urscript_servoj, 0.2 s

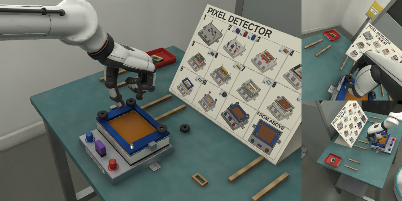R joints 0 -10 117 -26 43 12, 576 -9 99, -1 -1 -100, 97 -24 -1, 22, tips 21 36 177, 22 97 178, 9 61 105, -15 57 94, -30 56 85. Torso joints 355. Base. Camera 68 -517 611, 61 52 -59, 64 -77 -2
servoj([-0.0082, -0.1669, 2.0505, -0.4522, 0.7545, 0.2082])
rq_move(214)
set_thumb([0.021, 0.036, 0.177])
set_index([0.022, 0.097, 0.178])
set_middle([0.009, 0.061, 0.105])
set_ring([-0.015, 0.057, 0.094])
set_little([-0.030, 0.056, 0.085])
set_torso([0.355])
set_base([0.000, 0.000, 0.0000])

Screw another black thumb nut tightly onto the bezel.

servoj([0.0649, -0.1668, 2.0514, -0.1689, 0.7093, -0.2074])
rq_move(215)
set_index([0.021, 0.096, 0.178])
set_middle([0.008, 0.061, 0.106])
set_ring([-0.015, 0.058, 0.093])
set_base([0.000, 0.000, -0.0001])
